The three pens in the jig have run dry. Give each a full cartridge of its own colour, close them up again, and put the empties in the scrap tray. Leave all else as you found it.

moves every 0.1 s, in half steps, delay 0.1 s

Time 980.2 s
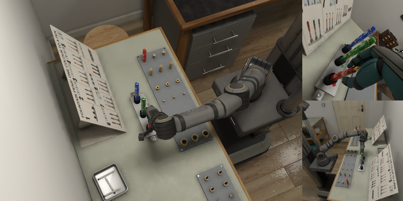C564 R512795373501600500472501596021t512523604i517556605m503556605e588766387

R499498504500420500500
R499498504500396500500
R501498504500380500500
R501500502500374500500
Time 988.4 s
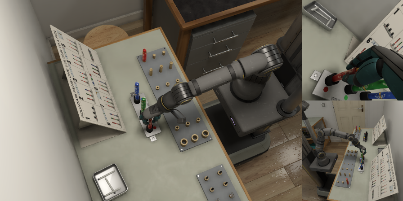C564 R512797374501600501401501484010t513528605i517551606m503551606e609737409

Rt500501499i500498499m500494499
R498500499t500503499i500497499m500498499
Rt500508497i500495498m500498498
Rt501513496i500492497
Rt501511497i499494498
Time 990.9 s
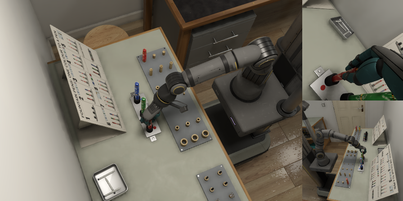C564 R512797374500600501416501445005t515530605i518548606m503546605e604736416

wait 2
Rt496513495m500498499
Rt497510497i499495498
Rt499503499i500498499m500499500
R496500501t500499500i500501500m500501500
Rt500499500i500501500
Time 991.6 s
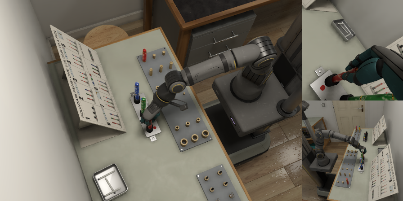C564 R512797374500600501418500442005t515529605i518548606m503547605e604736416

R498500501t500499500i500502500m500502500
Rt499498500i500503500m500503500
Rt499495499i500506500m500506500
Rt497490499i500510500m500511500
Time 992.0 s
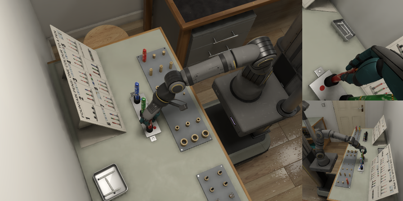C564 R511797374500600501418500442010t516526605i518550606m503549605e604736416

Rt497489499i500512500m500513500
Rt498492500
Rt499497500
hold
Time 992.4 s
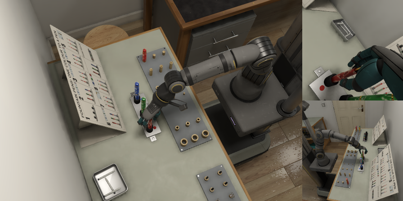C564 R511797374500600501418500442033t513516604i518562606m503562605e604736416

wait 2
R499496502
R499484502501506498500
R499466502501514498500
R499438502502524501500
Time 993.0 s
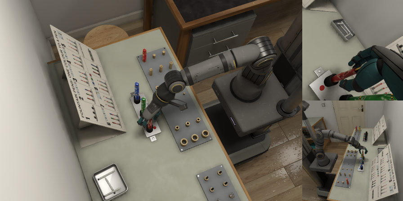C564 R511796374500600501418501443035t513515605i518563606m503563605e604736416

R501418504502532501500
R510414514500532500500
R525426528500528500500
R544450547500518500500
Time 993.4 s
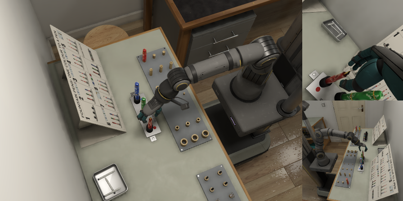C564 R512786374500600501411501455035t513515605i518564606m503563605e607735417

R558474562
R559490574
R550498584
R526504594
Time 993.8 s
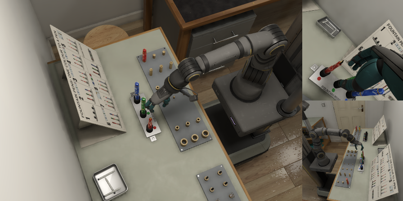C564 R520779383500600501407500462035t513515605i518564606m503563605e614732428

R503510599
R485514602e509502540
R475514603
R472514604
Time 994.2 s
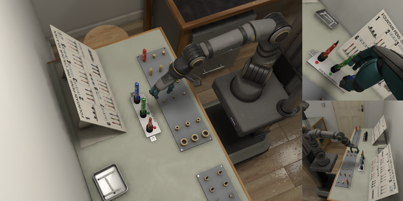C564 R522780398500600501407501462035t513515605i518564606m503563605e618732438

R469512608
R469510610
R469508610
R469508608
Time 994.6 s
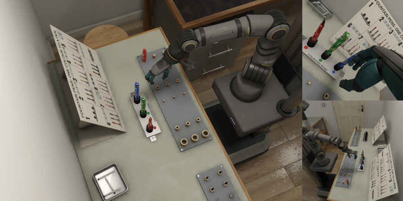C564 R518783414501600501407501462035t513515605i518564606m503563605e617732440

R472506606
R472508604
R470512604
R466520603
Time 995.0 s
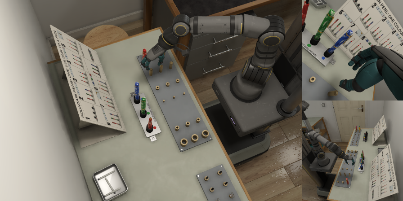C564 R514784431501600501407501462035t513515605i518564606m503563605e613732433

R465530600
R469542595
R474552584
R481568568
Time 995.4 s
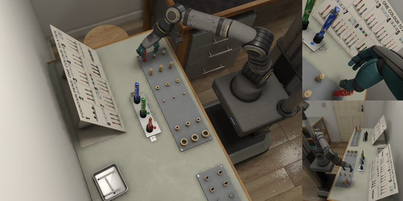C564 R509788447501600501407501462035t513515605i518564606m503563605e601736424

R487580550e449524501
R492582533
R495572522
R498556512
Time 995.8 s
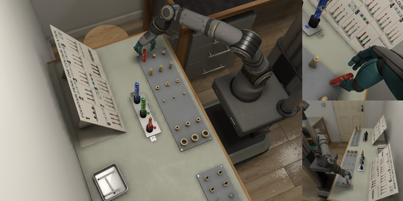C564 R506799456501600501407501462035t513515605i518564606m503563605e592739425

R498540506
R499524504
R499512502
hold
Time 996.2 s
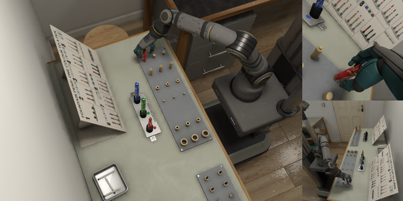C564 R506807457501600501407501462035t513515605i518564606m503563605e589741425

hold
hold
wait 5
R497500497t500502500i500499500
Rt500507499i500496499m500499500
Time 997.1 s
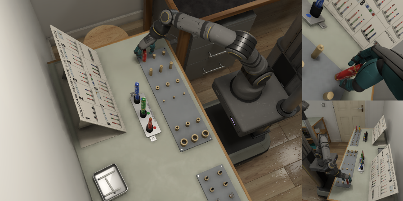C564 R506807458501600501407501462035t513515605i518564606m503563605e589741425

R495500496t500503500i500497500m500498500
Rt500502500i500498500m500499500
Rt500505499i500496499m500498499
Rt499500500i500499500m501500500
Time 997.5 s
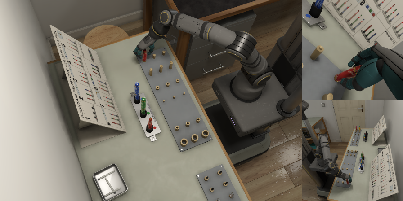C564 R505807457501600501407501462029t513519604i518560605m503562605e589741425

Rt500503500i500497500m500499500
Rt500497501i500501501m500498501
Rt500501500i500498500
Rt500504500i500495500m500495500
Rm500495500
